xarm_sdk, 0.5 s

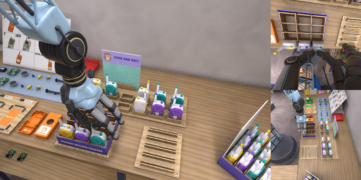R 541 187 148, 4 -12 -99, 47 -88 12, 2, tips 0 -14 175, 30 93 176, 0 12 178, -30 93 176. Camera 341 -167 650, 57 48 -67, 66 -75 3
arm.set_servo_cartesian([540.6, 186.7, 148.4, 173.1, 1.2, 27.9])
arm.set_gripper_position(13)
arm.move_thumb(0.0, -13.8, 175.5)
arm.move_index(30.3, 93.1, 176.3)
arm.move_middle(0.0, 11.8, 177.6)
arm.move_ring(-30.3, 93.4, 176.4)

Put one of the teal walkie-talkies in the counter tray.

arm.set_servo_cartesian([540.9, 187.0, 142.8, 173.2, 1.0, 27.9])
arm.set_gripper_position(26)
arm.move_thumb(0.0, -14.8, 175.3)
arm.move_index(30.3, 94.1, 176.3)
arm.move_middle(0.0, 13.5, 177.7)
arm.move_ring(-30.3, 94.1, 176.3)
